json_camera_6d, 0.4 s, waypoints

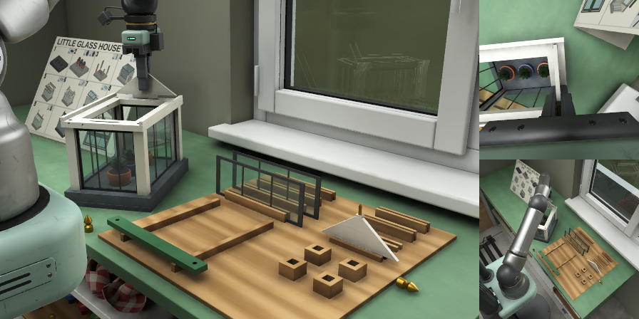R -212 -168 1204, 1 95 31, 21 -31 93, 5. Camera 1209, 0 -95 -32
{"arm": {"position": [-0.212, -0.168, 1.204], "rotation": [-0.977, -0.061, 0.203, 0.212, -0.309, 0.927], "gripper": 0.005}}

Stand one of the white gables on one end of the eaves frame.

{"arm": {"position": [-0.212, -0.158, 1.207], "rotation": [-0.977, -0.061, 0.203, 0.212, -0.309, 0.927], "gripper": 0.000}}
